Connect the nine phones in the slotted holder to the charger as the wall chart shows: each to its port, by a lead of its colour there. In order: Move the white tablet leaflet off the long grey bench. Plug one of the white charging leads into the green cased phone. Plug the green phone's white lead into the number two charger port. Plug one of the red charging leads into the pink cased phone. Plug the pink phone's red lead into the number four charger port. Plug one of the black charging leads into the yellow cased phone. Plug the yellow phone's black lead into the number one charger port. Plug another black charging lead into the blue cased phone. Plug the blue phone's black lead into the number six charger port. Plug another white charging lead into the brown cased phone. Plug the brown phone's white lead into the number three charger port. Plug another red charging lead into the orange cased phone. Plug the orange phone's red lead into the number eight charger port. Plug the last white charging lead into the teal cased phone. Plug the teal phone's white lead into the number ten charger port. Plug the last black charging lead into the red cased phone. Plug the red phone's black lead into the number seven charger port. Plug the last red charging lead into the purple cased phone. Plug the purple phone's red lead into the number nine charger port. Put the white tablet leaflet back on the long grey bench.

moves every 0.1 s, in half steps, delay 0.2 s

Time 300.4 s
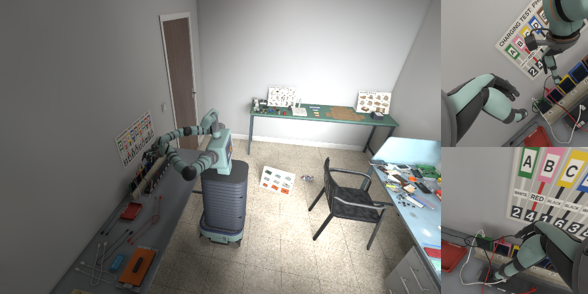C533 R348760612486585449407506535051t513496605i512583605m505537562e423732685 L369741580467594508592534480028t513481604i518441605m504440605e451715513

R508452519
R506472512
R503490505
hold
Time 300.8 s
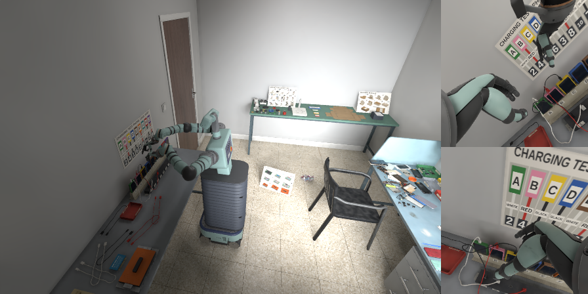C533 R349748616486585449407506535051t513496605i512583605m505537562e423728688 L369741580467594508592534480028t513481604i518441605m504440605e451715513

hold
R512496520503500502500t500501499i500498499 L503496505
R522496543508500503500t500504497i500492493 L504498511
R532494569512498504500t500509492i500488487 L503498518
